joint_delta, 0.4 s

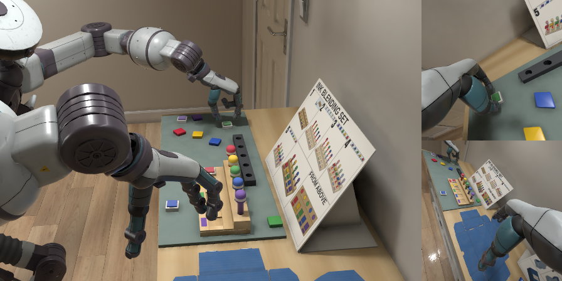R joints 88 112 -34 101 127 -75 -32, 499 -636 290, 0 0 -100, 87 50 0, 119, tips 21 -14 152, 30 130 154, 6 130 155. L joints 126 56 -88 111 58 -67 57, 804 212 54, 6 0 -100, -99 8 -6, 21, tips 22 -29 153, 22 -87 155, 9 -54 93. Torso joints 278. Base. Camera 443 -1235 763, 18 86 -48, 98 -22 -3

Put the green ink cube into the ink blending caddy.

R500500501500500500500500t500500500i500500500 L496500500501494503503499t500501500i500499500m500500499 B500500500
